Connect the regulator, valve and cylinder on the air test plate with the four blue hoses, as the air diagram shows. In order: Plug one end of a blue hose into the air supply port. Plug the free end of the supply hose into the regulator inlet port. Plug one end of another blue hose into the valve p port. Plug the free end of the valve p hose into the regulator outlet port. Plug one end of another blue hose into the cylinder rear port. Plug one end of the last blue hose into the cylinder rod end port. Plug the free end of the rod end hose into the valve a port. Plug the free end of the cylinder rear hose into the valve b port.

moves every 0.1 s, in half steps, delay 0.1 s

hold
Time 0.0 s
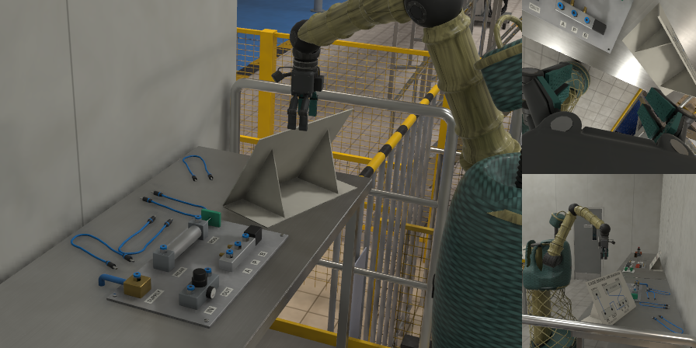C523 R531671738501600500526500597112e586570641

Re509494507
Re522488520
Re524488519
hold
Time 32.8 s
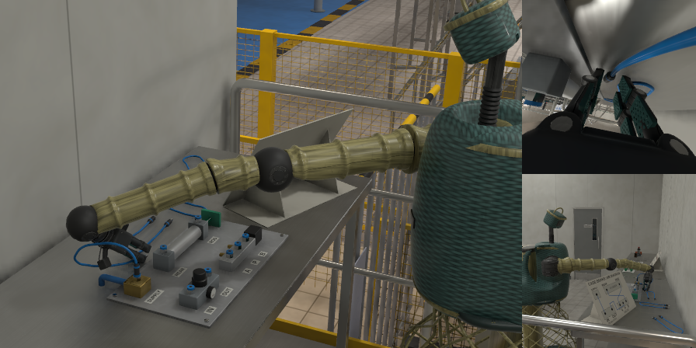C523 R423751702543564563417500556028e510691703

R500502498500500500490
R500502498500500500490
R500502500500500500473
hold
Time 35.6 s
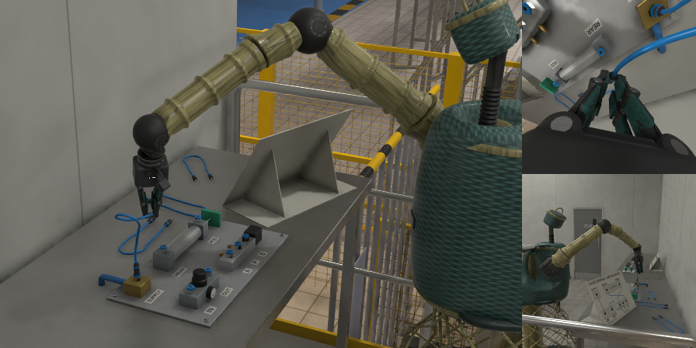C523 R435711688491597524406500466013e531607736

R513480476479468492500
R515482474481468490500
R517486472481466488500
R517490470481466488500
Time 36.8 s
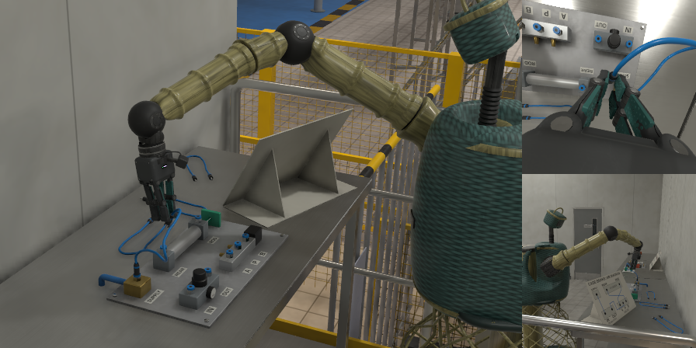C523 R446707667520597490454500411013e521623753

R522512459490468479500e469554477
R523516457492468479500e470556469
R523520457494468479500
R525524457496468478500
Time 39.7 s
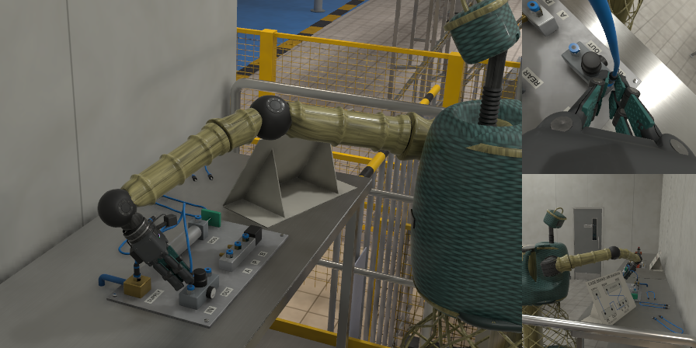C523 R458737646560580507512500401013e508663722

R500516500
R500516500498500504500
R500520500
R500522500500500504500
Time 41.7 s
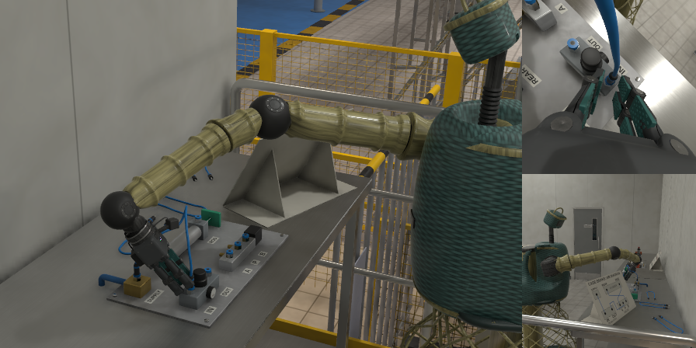C523 R458740646558581507512500401026e508663724

hold
R486476498
R467450496500500502500
R453426493503502506500
R445416494505506511500
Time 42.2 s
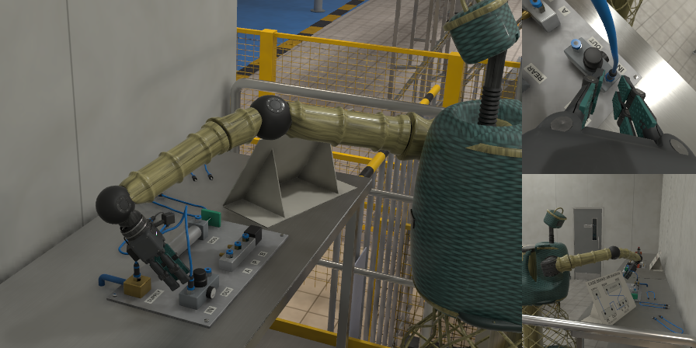C523 R453733645557582507512500401026e509661718

R443408494508510521500
R445406494513512527500
R449406496515514530500
R451410493516516532500
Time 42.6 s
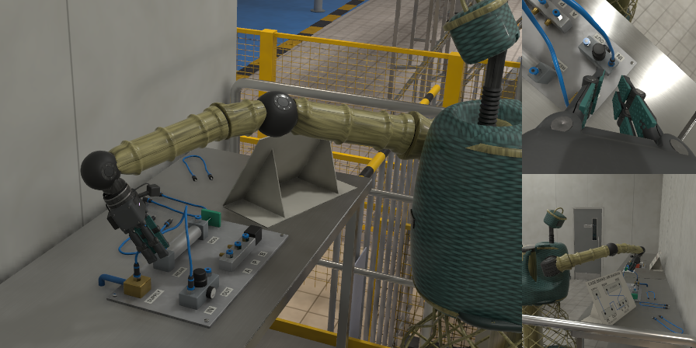C523 R441713644544589510503509400026e513653708

R455410495516516534500
R464414500516514534500
R472430521516514534500e522430518
R479450545514514535500e518414554
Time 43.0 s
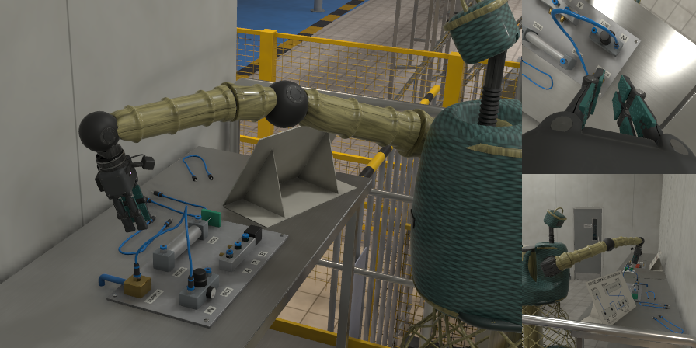C523 R431694644522596516489519403026e518641704

R479478567514516535500e518412572
R480500575514516533500e518424572
R484508574514516533500
R488506576516516532500
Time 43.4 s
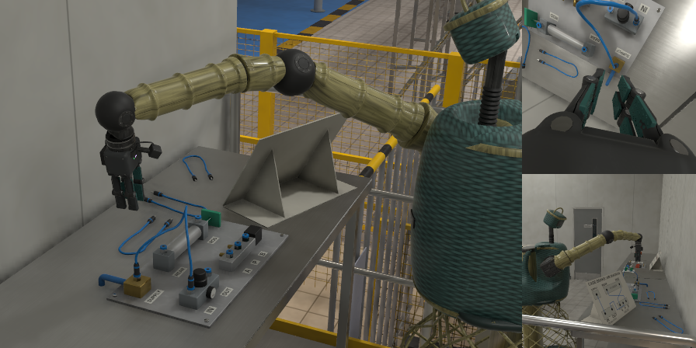C523 R427691658501597525472524407026e522624719

R497500579516518532500
R501494580514518533500
R505488580514518531500e538436536
R509486578515520528500e539444528
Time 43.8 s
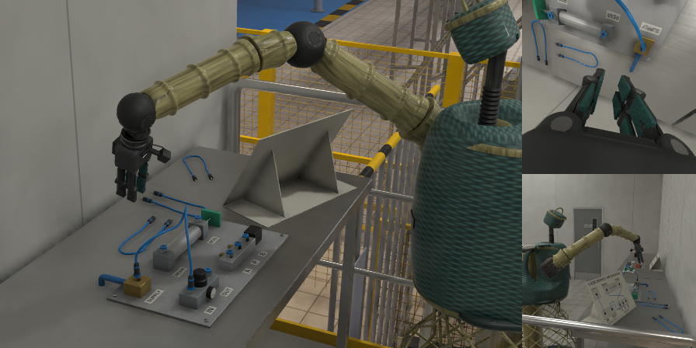C523 R426691675481591537454525415026e530610728

R511482577515522528500
R512480575513522529500
R514478575513522529500
R517480577515524526500
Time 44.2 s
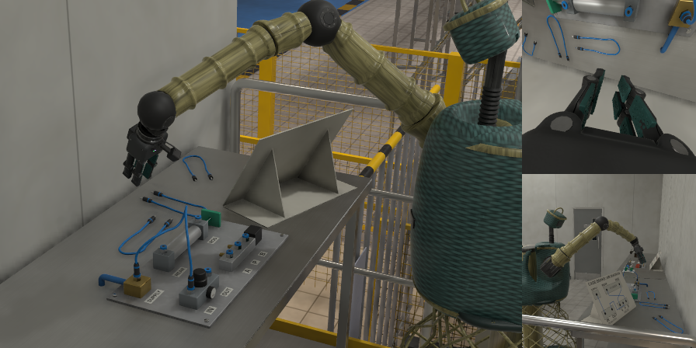C523 R428687692469581549436521426026e540598730

R517486579515526526500e533468492
R515492579513528525500
R513498581511530523500
R513502583510532521500
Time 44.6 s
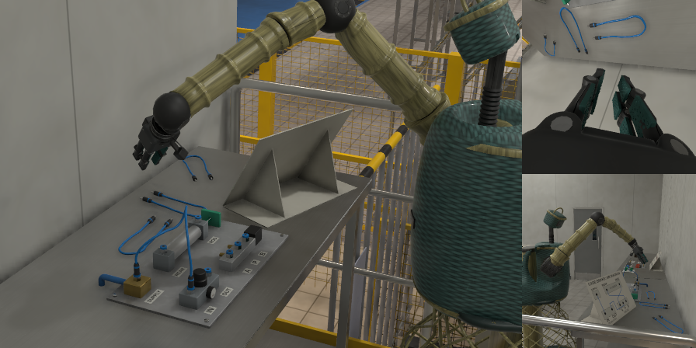C523 R432685710465570563420513441026e546592729

R513512583512532519500e503500488
R511518583510534517500e493508491
R511530583508536515500e483516492
R511538581508536513500e473524495
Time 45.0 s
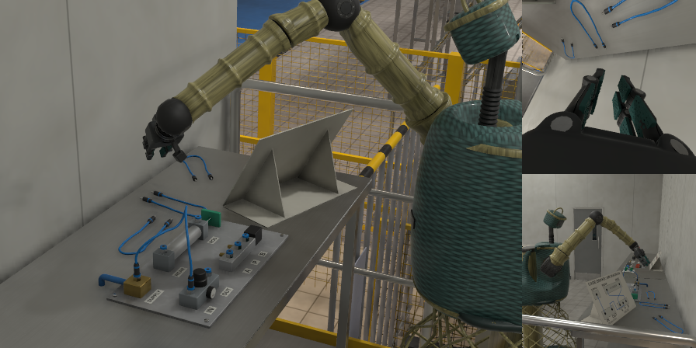C523 R434688728473560575407504463026e545593727

R508554572507538509500e461538496
R505570562505538508511e451552495
R504586550503538506500e443564496
R502594540502540504518e438576503
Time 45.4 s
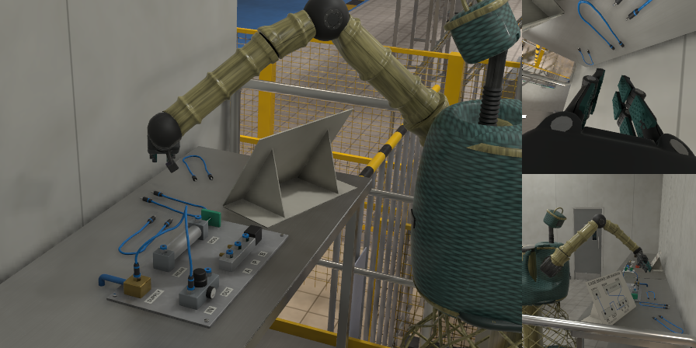C523 R436700744490556582401497490036e536603727

R503600530500540500500
R500606522498538498513
R500606516498534496500
R499602510498530496500
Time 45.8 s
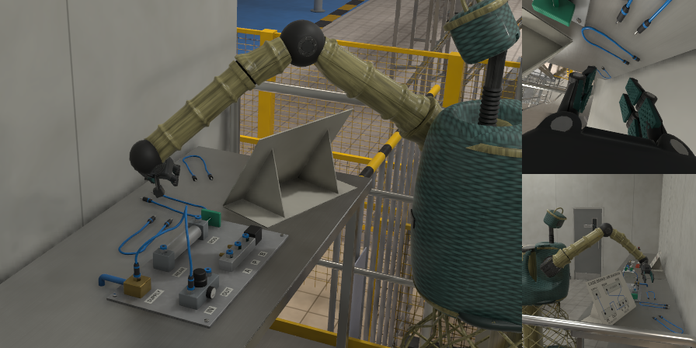C523 R436722750514556581402497519060e522623728

R501584506498522496500e457578515
R500562502498514498500
R500530500498506500500
R502508498
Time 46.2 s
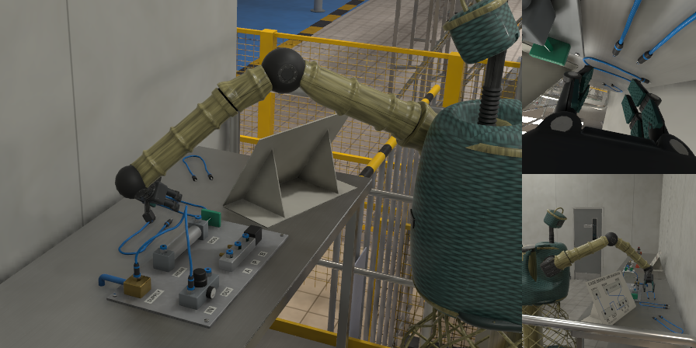C523 R436739751528557577406500534060e515635730

hold
hold
R503524508500500500474
R506546515
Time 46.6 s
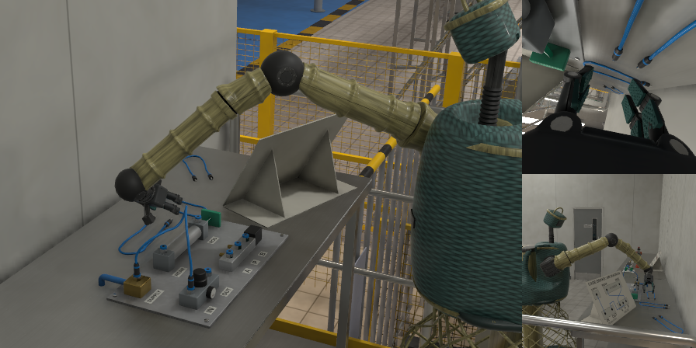C523 R437739751527557577406500534060e515636730

R506554513
R503544508
R502532502
R502518500
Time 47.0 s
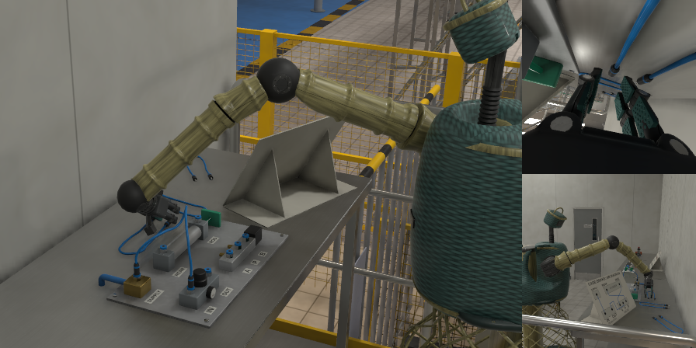C523 R438750754528557577406500534034e513642730

R500508500
hold
hold
R500508500500500500466
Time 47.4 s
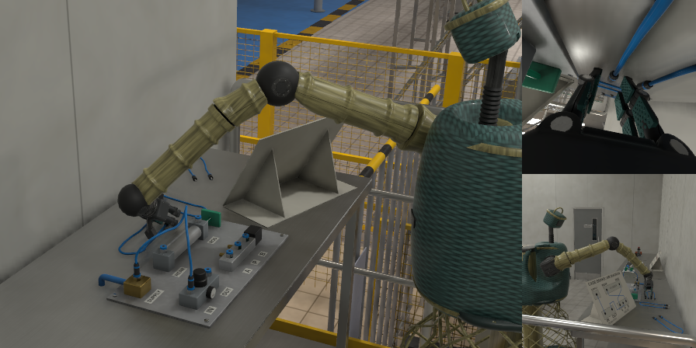C523 R438751753528557577406500534034e512642730

hold
hold
hold
hold
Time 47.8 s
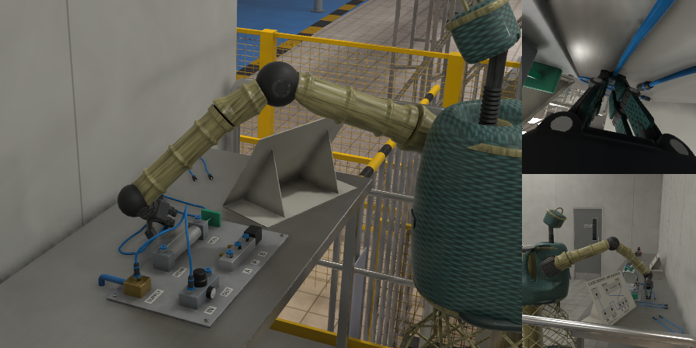C523 R438751753528557577406500534012e512642730

hold
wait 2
R504482498498502500500
R511458491496506500500e513464511
R518432484492516503500e517454522
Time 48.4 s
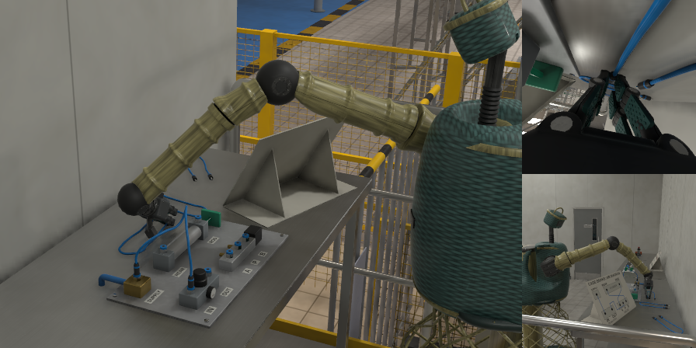C523 R438747752529558576407501536012e514639731

R526424481486528504500
R528430479482534504500
R530440479480536504500
R532450476481536506500
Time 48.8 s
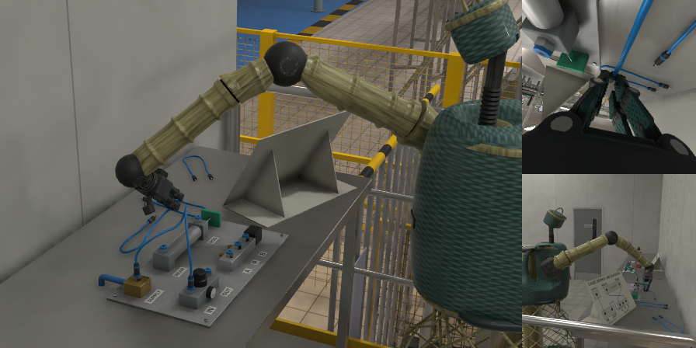C523 R444733748542567561417502555012e518628738

R535454474479534508500
R537460472479532512500
R539466469479530514500
R541472469478530517500
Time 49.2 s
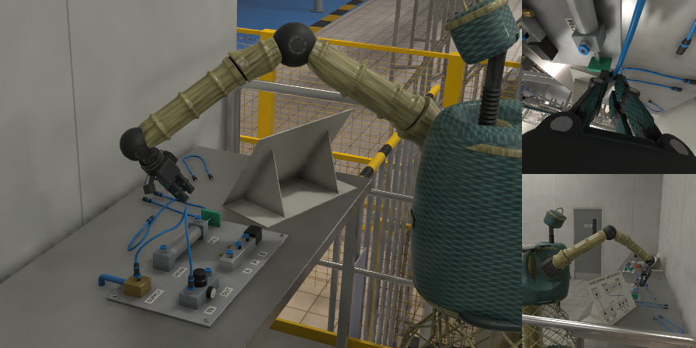C523 R452724742547579540431504572012e525617746

R541478469478528521500
R543482469478526523500e548440555
R543486467481524524500e552440555
R541490467481522526500e558440548
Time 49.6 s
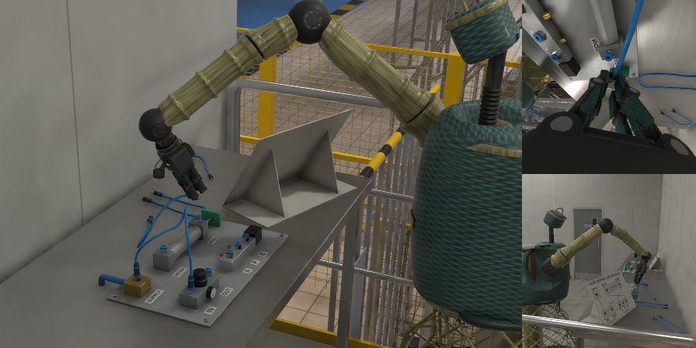C523 R461721736538590519445506583012e535604757

R543494467481522528500e561442541
R543498469483520530500e563444537
R541500469483518532500
R541500469484516534500
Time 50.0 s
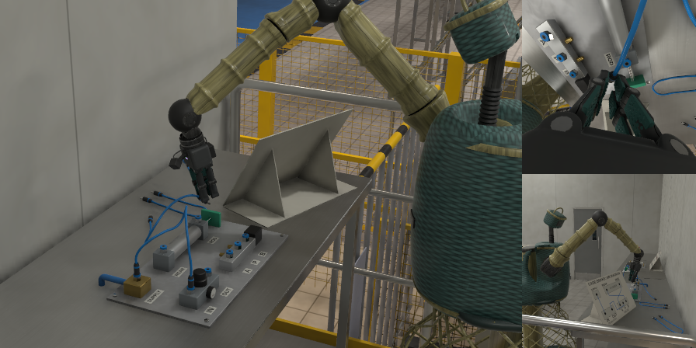C523 R470721729519598504456505590012e548592764

R541502467486514534500
R541504467488514534500
R539504469488512536500
R539506469488512536500
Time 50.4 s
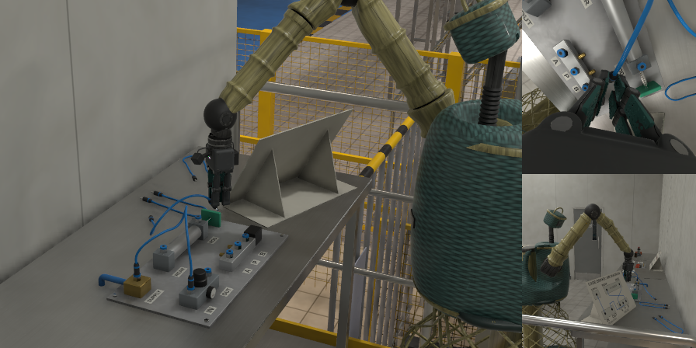C523 R478722722493600493464504593012e561581764

R541506469490510535500
R540508465492508537500
R540510463492508537500
R542514463492506537500
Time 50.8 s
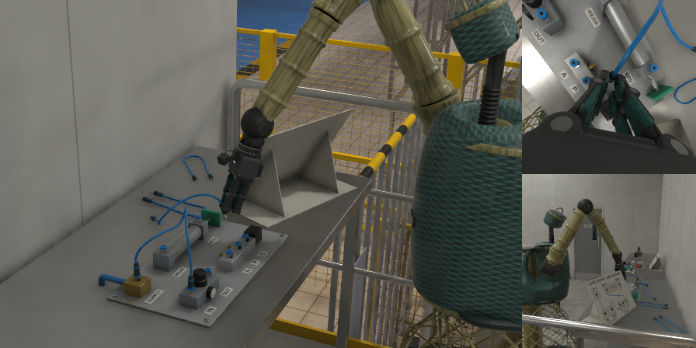C523 R487724715466593488470502595012e572572748

R542516463492504537500
R537520468495504529500
R529524473498502520500
R516518482499500510500
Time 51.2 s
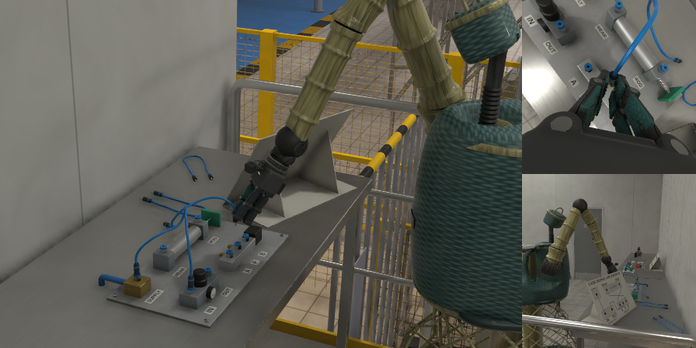C523 R495728708446583485472499596012e578571721

hold
hold
hold
hold
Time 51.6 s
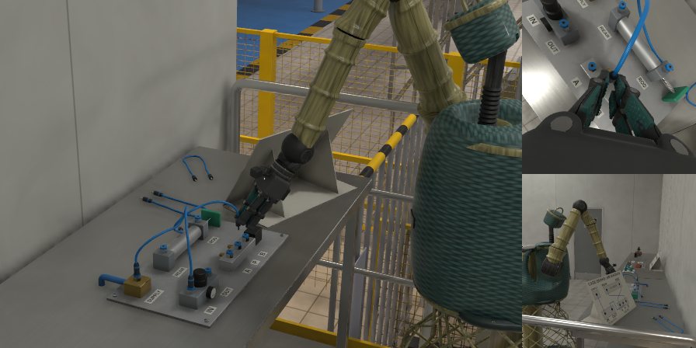C523 R496729708445582485472499596012e578572719

R502518498
R502536498498502500500
R500540498
R498530500
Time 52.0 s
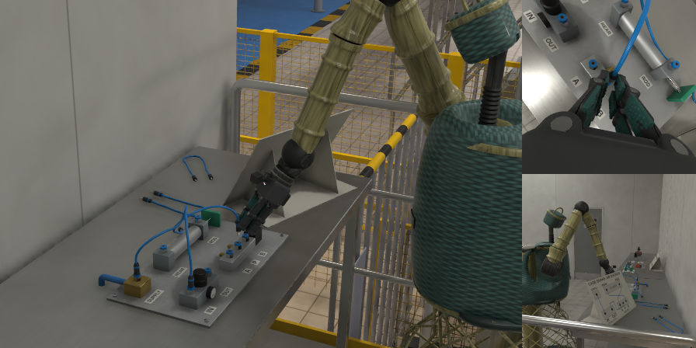C523 R496735707445582485473500596012e572575716

R500520500
R502516500
R500512500
R500510500
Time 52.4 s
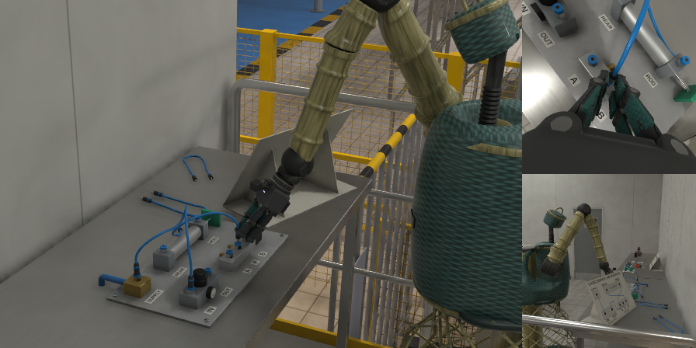C523 R496738707445582484473500596012e569578714

hold
hold
hold
R500508502502500496500
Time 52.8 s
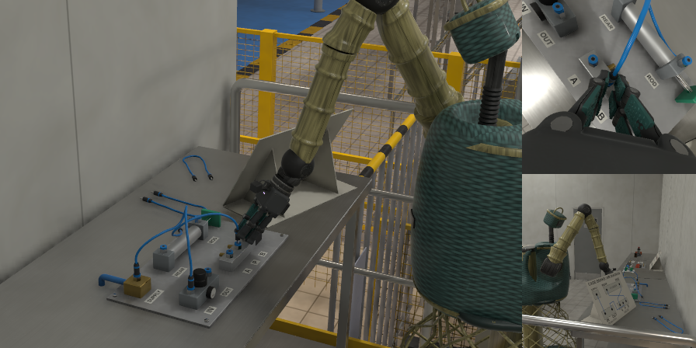C523 R496739707444582484473500596012e568578714

R500512502
R500516502501500494500
R500516502
R500518502504502496500
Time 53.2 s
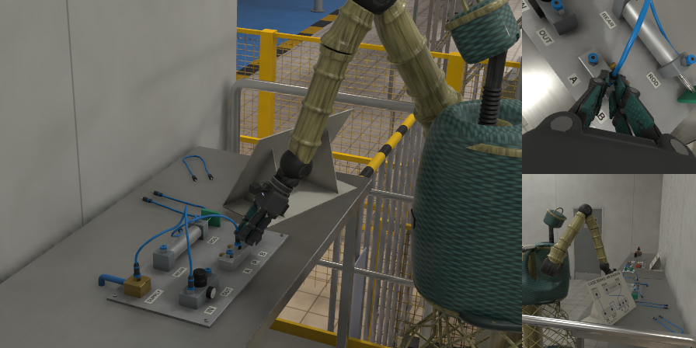C523 R496740707446583484472501596012e566579715

R500522500
R500524500503500494500
R500522502
hold
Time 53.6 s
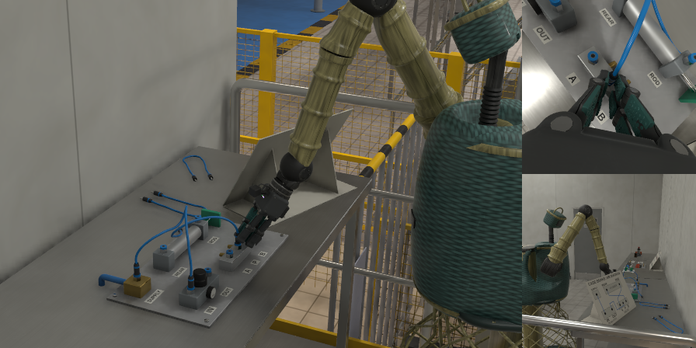C523 R496741707446583485472500596012e566580713

hold
R500510502
R500504502
R500500502
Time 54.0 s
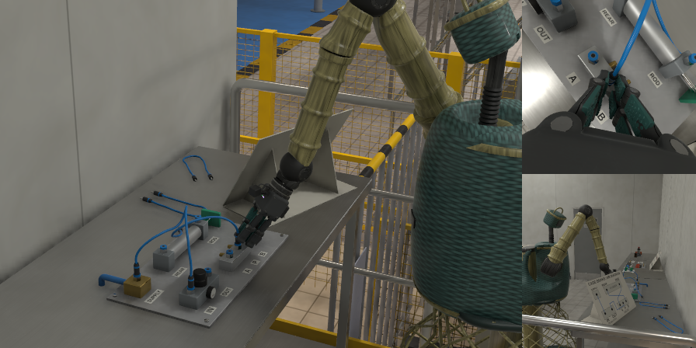C523 R496741707447583485472500596012e566580714

R500498502
hold
R500498502
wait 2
R500498502500500500513
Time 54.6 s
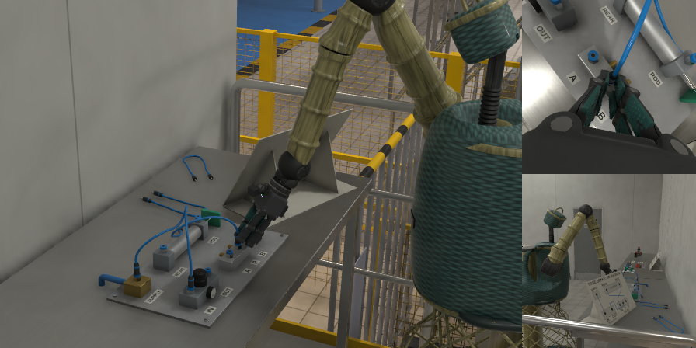C523 R496741707448584485472500596012e566579715

hold
hold
hold
hold
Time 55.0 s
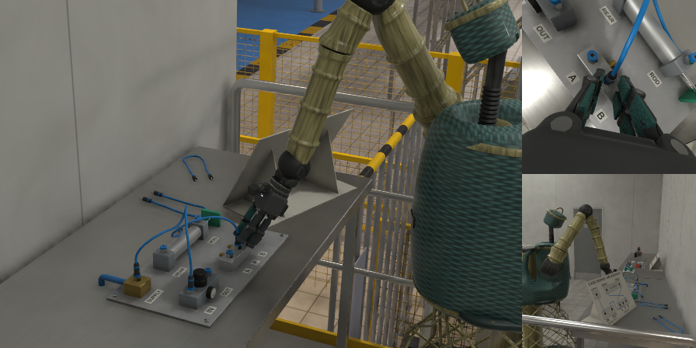C523 R496741707448584485472500596026e566579715

hold
hold
R513476505
R523450511502498498500
R525436521505488491500
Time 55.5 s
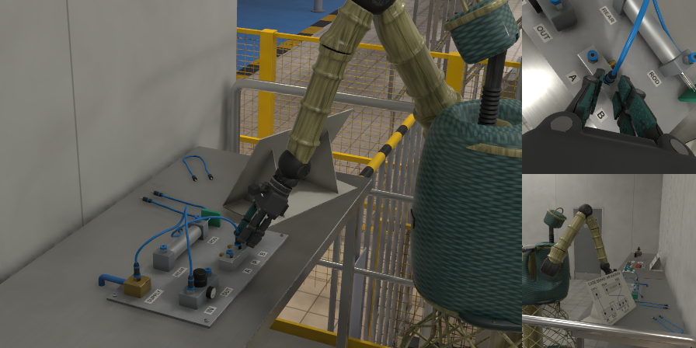C523 R497738708448584485472500596026e572575719

R513438529508476485500
R496446535512470483500
R482454536514468480500
R474464533514468480500
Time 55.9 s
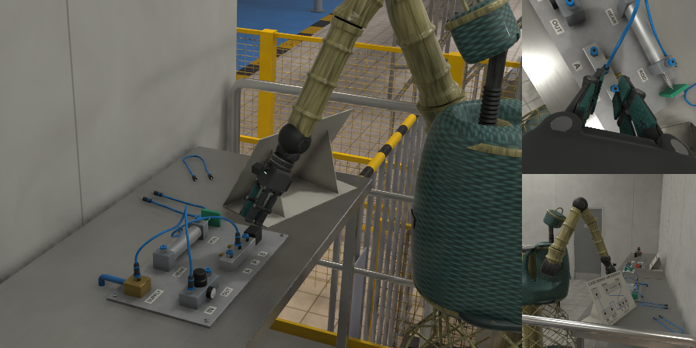C523 R499725714460590484456497590026e579569749

R468472534512468481500
R462482534514468482500
R459486533514468482500
R461490527514470484500e461548581
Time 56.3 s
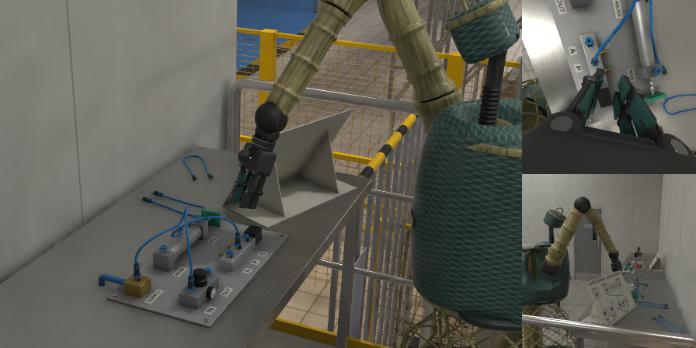C523 R492720722477596486435496576026e573577776

R460492525514470484500e458546559
R459496525514468484500
R458498521515466486500
R458500519515466488500
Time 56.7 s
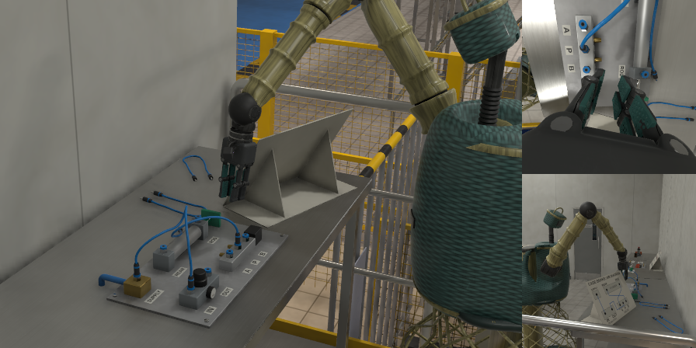C523 R483718727491599492419497558026e564586786

R460498517515466488500
R460500517515468488500
R460502517513468490500
R460504519513466492500
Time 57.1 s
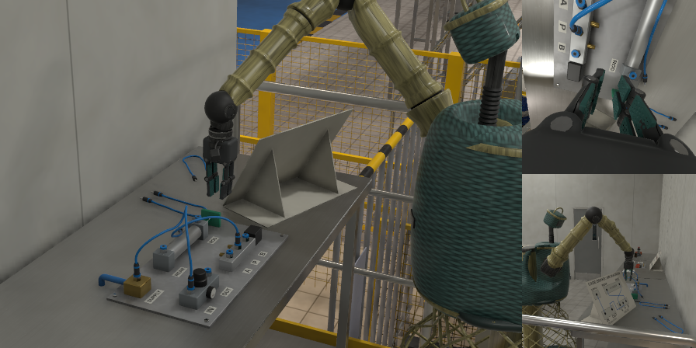C523 R474718731501600502407500536026e555593785

R460504519515464494500
R460508519513464494500
R458508517514464496500
R460510519514464498500
